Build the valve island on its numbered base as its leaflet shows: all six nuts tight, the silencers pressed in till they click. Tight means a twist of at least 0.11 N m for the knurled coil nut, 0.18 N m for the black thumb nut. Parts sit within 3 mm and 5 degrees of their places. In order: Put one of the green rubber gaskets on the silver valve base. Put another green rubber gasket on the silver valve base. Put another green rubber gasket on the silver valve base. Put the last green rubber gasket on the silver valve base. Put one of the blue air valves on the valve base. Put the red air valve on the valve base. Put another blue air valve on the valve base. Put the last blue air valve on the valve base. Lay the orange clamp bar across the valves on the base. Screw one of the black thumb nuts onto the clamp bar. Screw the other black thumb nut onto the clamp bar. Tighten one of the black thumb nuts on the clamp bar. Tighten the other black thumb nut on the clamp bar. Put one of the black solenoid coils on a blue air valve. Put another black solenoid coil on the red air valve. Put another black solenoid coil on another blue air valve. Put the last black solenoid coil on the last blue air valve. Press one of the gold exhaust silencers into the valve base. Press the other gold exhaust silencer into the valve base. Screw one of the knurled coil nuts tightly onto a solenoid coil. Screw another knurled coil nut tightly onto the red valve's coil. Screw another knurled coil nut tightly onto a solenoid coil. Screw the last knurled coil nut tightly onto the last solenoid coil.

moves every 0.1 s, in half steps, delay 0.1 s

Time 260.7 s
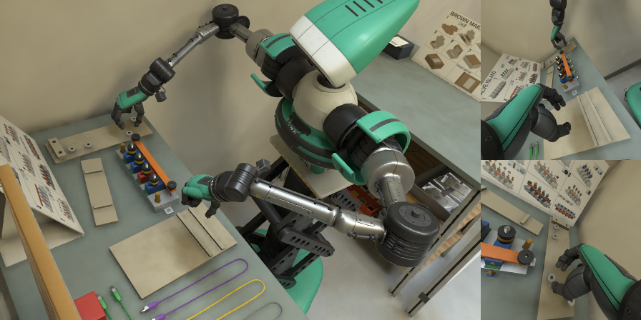C543 R445721514501600501404501472029t515525625i523569625m507569625r490540566l479539559e513655592 L509696414499600501573501431034t515477624i523429625m506429625r490460566l479461560e603640366

hold
hold
hold
R499498499
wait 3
R499510501
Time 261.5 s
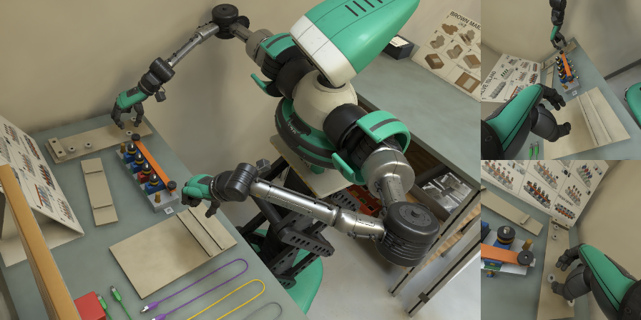C543 R445721514501600501404501472029t515525625i523569625m507569625r490540566l479539559e513655592 L509696414499600501573501431034t515477624i523429625m506429625r490460566l479461560e603640366

R499520501
R499534501
R500538500
R500534500
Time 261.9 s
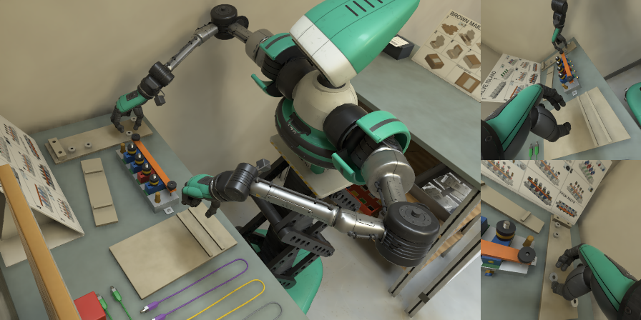C543 R445727514501600501404501472029t515525625i523569625m507569625r490540566l479539559e512656591 L509696414499600501573501431034t515477624i523429625m506429625r490460566l479461560e603640366

R500522500500498500500
R500510500
R501502501500500500500
hold
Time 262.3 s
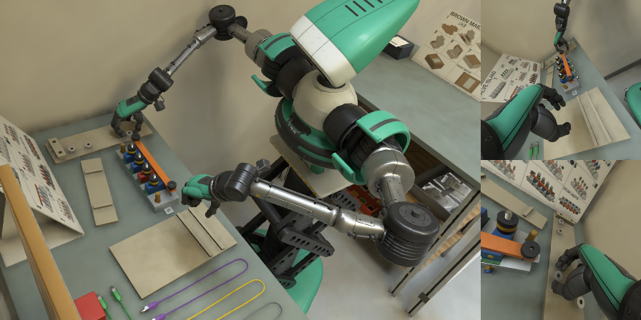C543 R445730514501600501404501471029t515525625i523569625m507569625r490540566l479539559e511656591 L509696414499600501573501431034t515477624i523429625m506429625r490460566l479461560e603640366

hold
R500500500t500503500i500498500m500497500
Rt500506500i500495500m500495500
Rm500495500
Rt500505500i500495500m500495500
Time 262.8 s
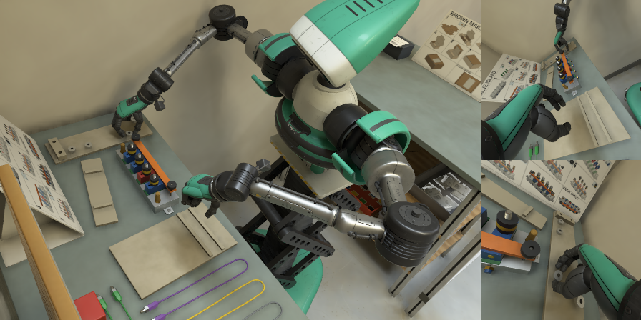C543 R445730515501600501404501471019t515530625i523564625m507564625r490540566l479539559e511656591 L509696414499600501573501431034t515477624i523429625m506429625r490460566l479461560e603640366

Rt500504500i500495500m500495500
Rt500500499i500495500m500499500
Rt500503499i500499500m500498499
Rt501509498i500498499m500497498r500500499l500500499
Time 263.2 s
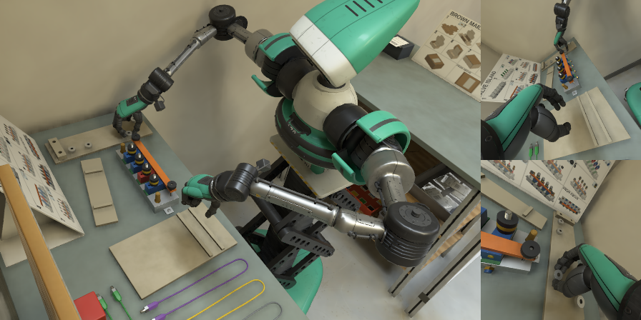C543 R445730515501600501404501471018t515529624i524562626m507563626r490540566l479539559e511656591 L509696414499600501573501431034t515477624i523429625m506429625r490460566l479461560e603640366

Rt501513497i499497498m499495498r500500497l501500497
Rt501509498i499497499m499496499
Rt501509498i499496499r500500497l501501497
Rm500495498r500500497l501500498
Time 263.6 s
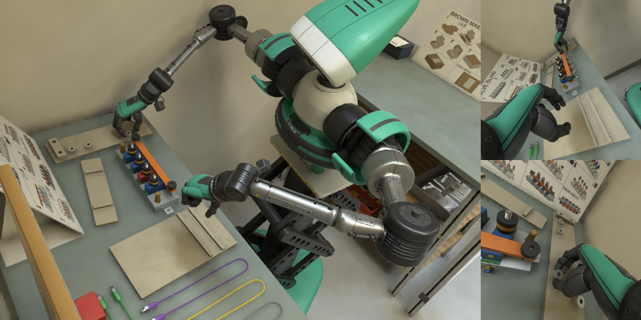C543 R445730515501600501404501471016t515532624i523563626m506562626r490540563l479540556e511656591 L509696414499600501573501431034t515477624i523429625m506429625r490460566l479461560e603640366

Ri500495499l500500498
Rr500500497l500500498
Rt500509497i499495498l500500498
R500498500t500510497r500501497l500501498
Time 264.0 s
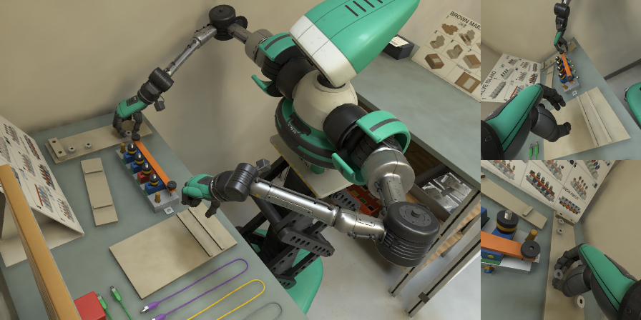C543 R445730515501600501404501471015t515532624i524562625m506562625r491540559l479540553e511656591 L509696414499600501573501431034t515477624i523429625m506429625r490460566l479461560e603640366

R500490500l500501498
R500478500m500495498
R500460500t501511497r499501498l500501499
R500444500l500501499
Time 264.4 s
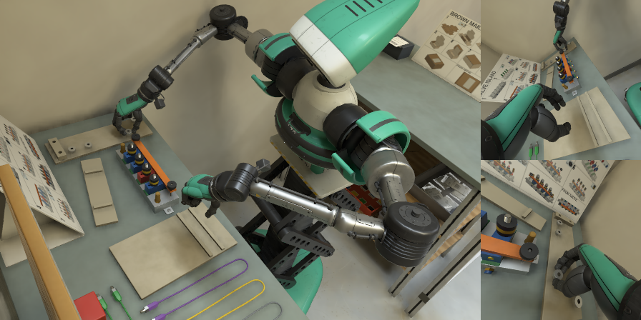C543 R444724515501600501404501471015t515532624i523562625m506562625r490541557l478541552e512656592 L509696414499600501573501431034t515477624i523429625m506429625r490460566l479461560e603640366

R501434499
R503432495i499495499r500502499
R511440477500496500500m500494498
R524452455500494500500t501512497i499494499
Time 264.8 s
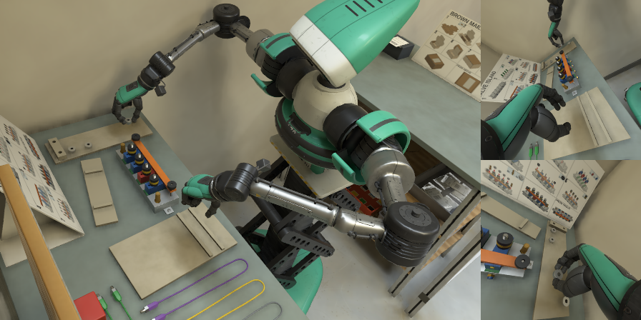C543 R446712512501600501405501470015t515532624i523562625m506562625r490543556l478542551e513655592 L509696414499600501573501431034t515477624i523429625m506429625r490460566l479461560e603640366

R538466423501490499500
R551478401501488499500e449480455
R559486386500486500500e439472441
R560486384500486500500e439474429
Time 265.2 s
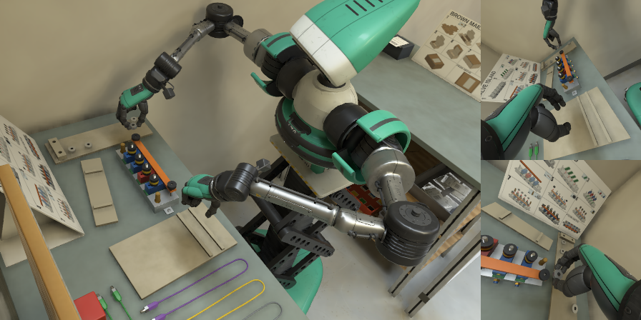C543 R454707494501600501407501463015t515532625i523562626m506562626r490543556l478542551e504651584 L509695414499600501573501431034t515477624i523429625m506429625r490460566l479461560e603639366

R560488384500486500500e439480420
R560486384499486499500e444478413
R560486384499484499500
R560490387500486500500
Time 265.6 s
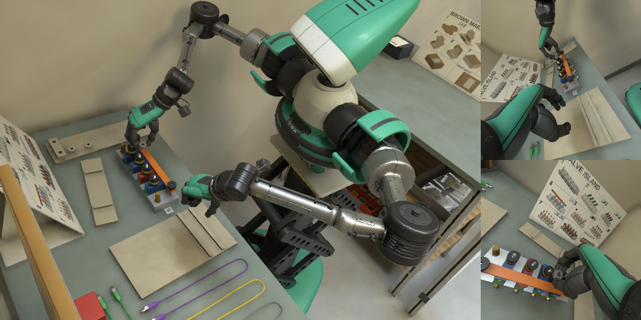C543 R466705471501600501411502454015t515532625i523562626m506562626r490543556l478542551e492647567 L509696414499600501573501431034t515477624i523429625m506429625r490460566l479461560e603640366

R551496401500488500500
R541506420499490501500e476494425
R525514453e487498455
R511514479e494502478
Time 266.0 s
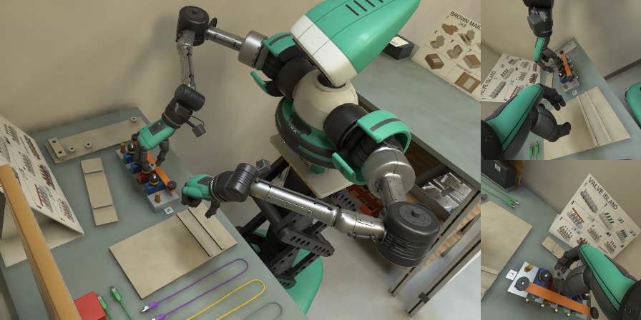C543 R474707454501600502415501448015t515532625i523562626m506562626r490543556l478542551e486645551 L509696414499600501573501431034t515477624i523429625m506429625r490460566l479461560e603640366

R502508496499498499500e499504496
hold
R500502503500500500500
hold
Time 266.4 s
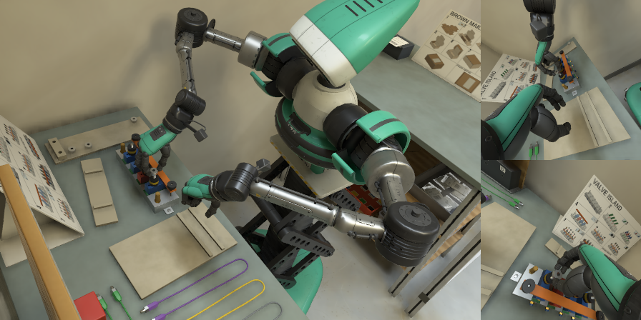C543 R474707453501600501415502447015t515532625i523562626m506562625r490543556l478542551e486646551 L509696414499600501573501431034t515477624i523429625m506429625r490460566l479461560e603640366

hold
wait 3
R501498501
R503500503499500501500
hold
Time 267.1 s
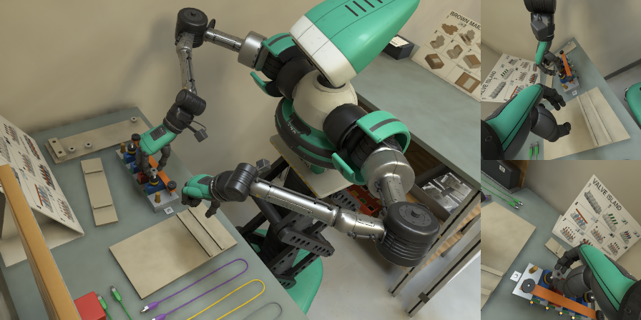C543 R475707454501600501415501448015t515532625i523562626m506562625r490543556l478542551e486646551 L509696414499600501573501431034t515477624i523429625m506429625r490460566l479461560e603640366

R503502503
R501506501
R500514500
R500516500
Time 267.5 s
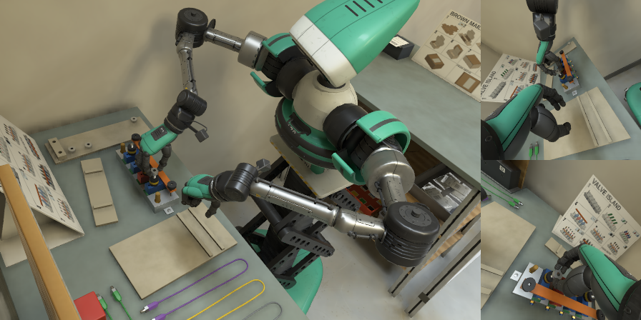C543 R475709454500600501415501448015t515532625i523562626m506562625r490543556l478542551e486647552 L509696414499600501573501431034t515477624i523429625m506429625r490460566l479461560e603640366

R501514499
R500508500
hold
hold
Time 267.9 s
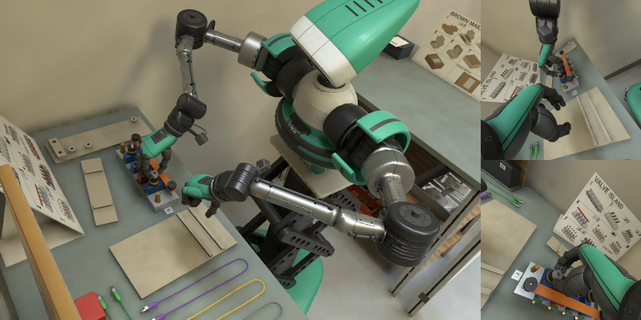C543 R475711454500600501415500448016t515531625i524562626m506562626r490543556l478542551e486647551 L509696414499600501573501431034t515477624i523429625m506429625r490460566l479461560e603640366

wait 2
Rt500506498i500497499m500498499
R500500500t500501500i500499500m500500501
Rt500499500i500501500m500501500
Rt500499500i500502500m500502500
R500504500t500498500i500503500m500502500
R497506503501500499500t500497500i500503500m500503500
R486504520t500495500i500504500m500504500r500498504l501498502
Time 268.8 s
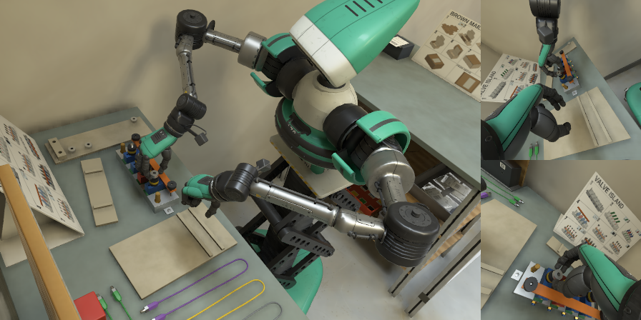C543 R475711454501600501415501448021t515528625i524565626m506564626r490543556l478542551e486648551 L509696414499600501573501431034t515477624i523429625m506429625r490460566l479461560e603640366

R478500533t500497500r500499503l501498503
R486498505r500498507l500498505
R503498465r500500504e491494460
R529500445r500500504e488488441
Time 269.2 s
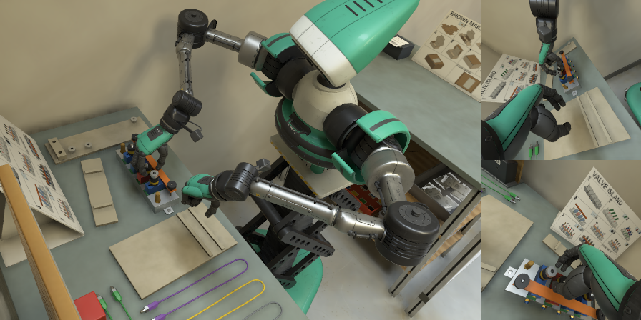C543 R472711455501600501415502448027t514525625i524568626m506568626r490541562l478539556e486648552 L509695415499600501573501431034t515477624i523429625m506429625r490460566l479461560e603640366

R544500456r500500502l501500502
R536498489t503503499r500500502
R517500525r500500502l500500502
R492500551l500500502
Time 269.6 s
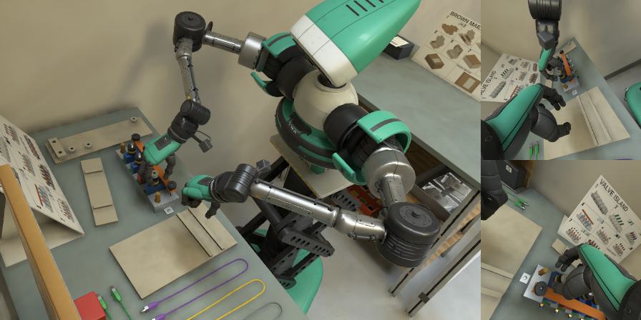C543 R479711451501600501415501448027t515526624i524568626m506569626r490541564l479539558e485647548 L509696414499600501573501431034t515477624i523429625m506429625r490460566l479461560e603640366

R473500557r500499501
R464502543m499494498r500499501
R466502519i499495499
R483500481i499495499
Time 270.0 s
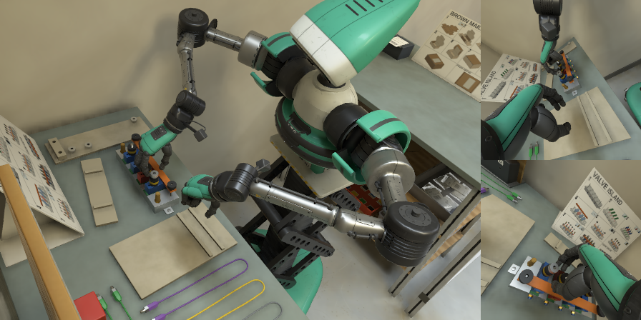C543 R472712459501600501415501448027t515526624i524568626m506567625r490540566l479539559e487648556 L509696415499600501573501431034t515477624i523429625m506429625r490460566l479461560e603640366

R503498449i500499499e487492447
R529500442e486490437
R544498456i500501500
R536500492
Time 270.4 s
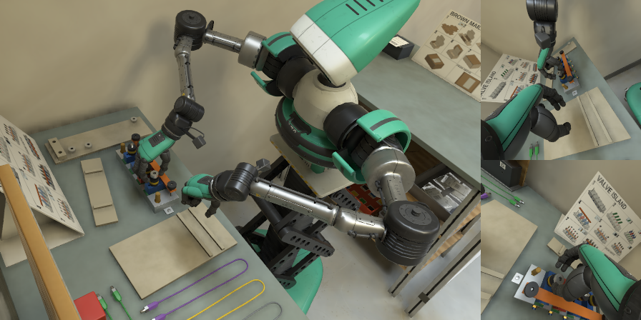C543 R477712449501600502415502448028t515525624i524568625m506567625r490540566l479539559e485647546 L509696414499600501573501431034t515477624i523429625m506429625r490460566l479461560e603640366

R514498525t500501500
R489500550
R474500555m500499500
R466502543
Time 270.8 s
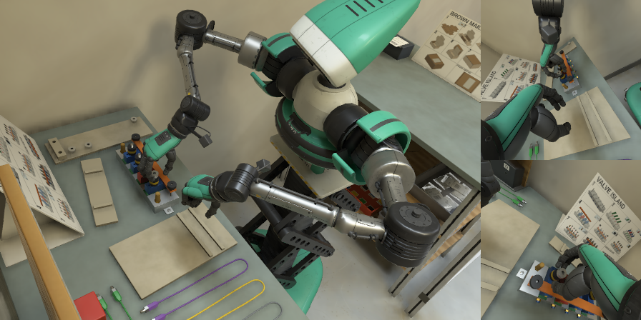C543 R475711457501600501415501448030t515526624i525573626m506569626r490540566l479539559e486648553 L509696414499600501573501431034t515477624i523429625m506429625r490460566l479461560e603640366

R466502519
R481500482i499495499e495492480
R501498450i500499500
R529498442
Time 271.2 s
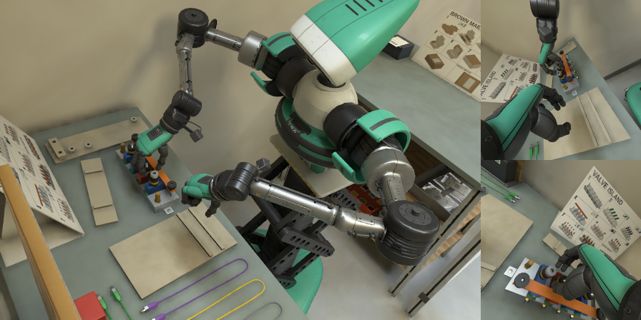C543 R472712455501600501415502448027t515525624i524567625m506568625r490540566l479539559e486647551 L509695415499600501573501431034t515477624i523429625m506429625r490460566l479461560e603640366

R544500456
R536500489
R516500526
R490500552
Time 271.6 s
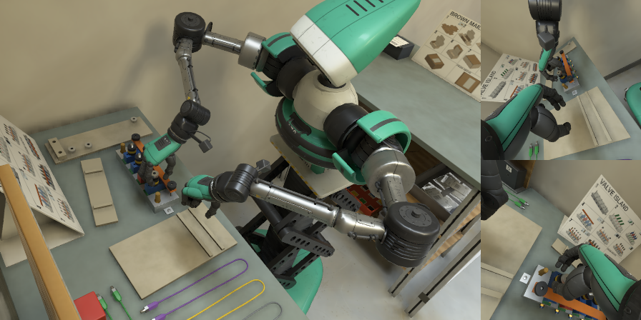C543 R479712451501600501415501448027t515526624i524568625m506568626r490540566l479539559e485647548 L509696414499600501573501431034t515477624i523429625m506429625r490460566l479461560e603640366

R473500557
R466502543e512498546
R466502519
R483500481i499495499
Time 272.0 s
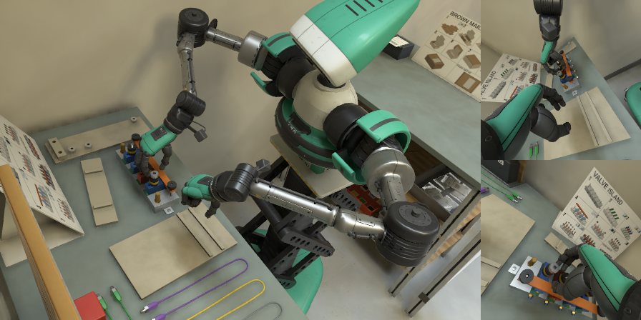C543 R472712459501600501415501448027t515526624i524568625m506568625r490540566l479539559e487647556 L509696415499600501573501431034t515477624i523429625m506429625r490460566l479461560e603640366

R503498449i500499500
R529500442
R542498457
R535498491
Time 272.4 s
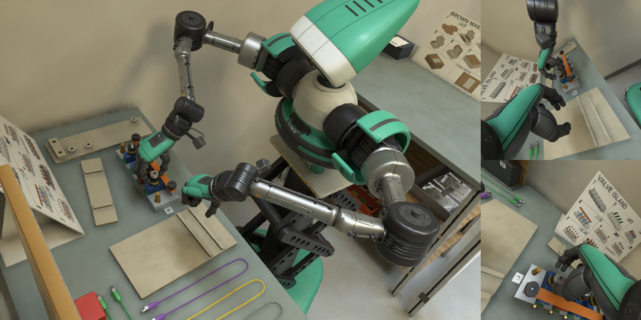C543 R476712449501600501415502448028t514525624i524568625m506568625r490540566l479539559e485647546 L509696414499600501573501431034t515477624i523429625m506429625r490460566l479461560e603640366

R516500526
R492500551e511494549
R474500555e514494557
R465500542e512500546
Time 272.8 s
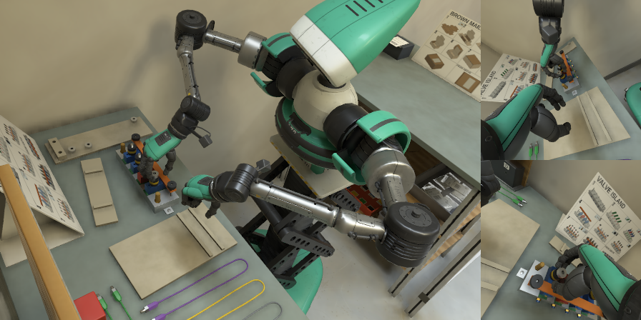C543 R475712457501600501415501447030t515526624i525573626m506569626r490540566l479539559e486646553 L509696414499600501573501431034t515477624i523429625m506429625r490460566l479461560e603640366

R466504519
R481498482i498495499
R503500452i499499500
R529498442
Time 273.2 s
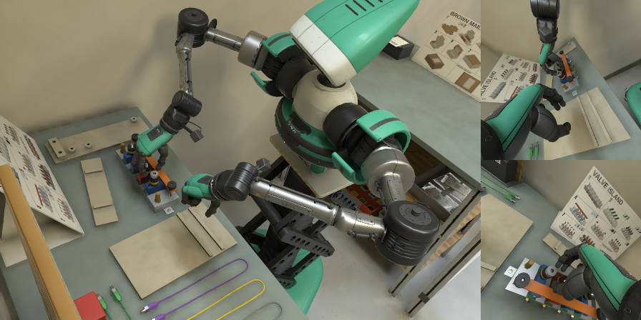C543 R472712455501600501415502448027t515526624i523567625m506568625r490540566l479539559e486647552 L509696415499600501573501431034t515477624i523429625m506429625r490460566l479461560e603640366

R544500456
R535500491
R516500526e504494523
R490498549
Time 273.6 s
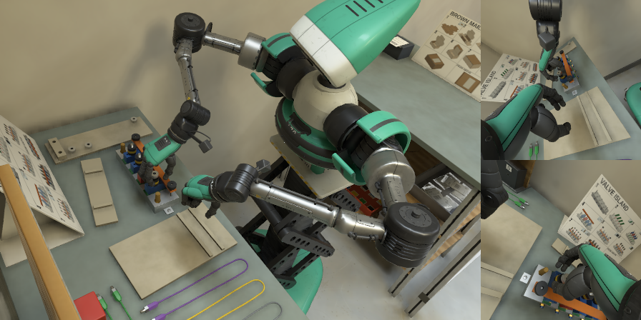C543 R479712451501600501415501448028t515526624i523568626m506569626r490540566l479539559e485647548 L509696414499600501573501431034t515477624i523429625m506429625r490460566l479461560e603640366

R474500555
R466502543
R465502521
R481500482i500495499
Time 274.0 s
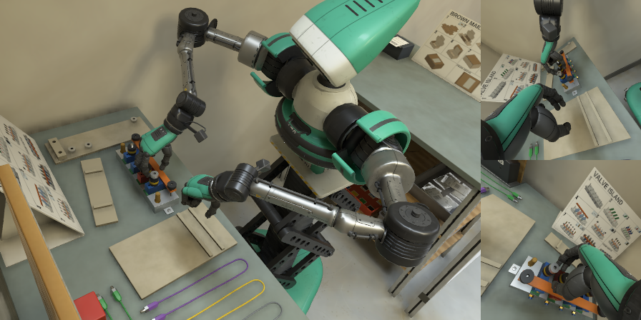C543 R473712459501600501415501448027t515526624i523569626m506568625r490540566l479539559e487648556 L509696415499600501573501431034t515477624i523429625m506429625r490460566l479461560e603640366

R503498449i500499500
R529498442e486494437
R544500456e492490449
R535500491
